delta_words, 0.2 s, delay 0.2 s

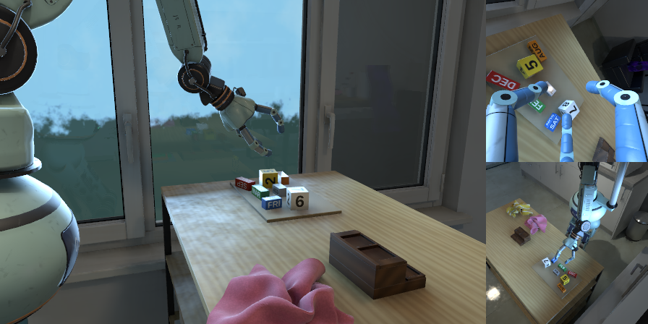R 62 196 1008, 69 68 25, 57 -28 -77, 68, tips 0 -42 146, 37 21 147, -36 21 147. Base. Camera 352, 0 24 97, 100 0 0

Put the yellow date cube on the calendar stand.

R left 13 down 23 away 57 tipnear 1 cw 4 tipright 12 open 1t500500500i500500500m500500500 B500500500
